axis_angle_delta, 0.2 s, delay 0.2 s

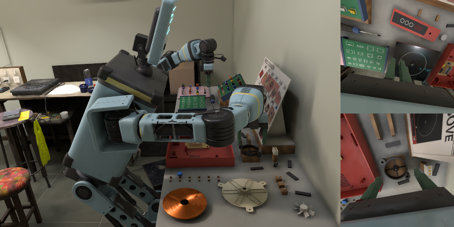R 556 -69 85, 0 -1 -100, 100 -2 0, 88. L 408 380 198, -1 0 -100, -2 -100 0, 12. Base. Camera 326 -1107 673, -9 91 -39, 100 6 -7

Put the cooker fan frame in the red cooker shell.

right position: -0.4 0.6 -2.6
left position: 0.0 0.0 0.0
base: 0.0 0.0 0.0
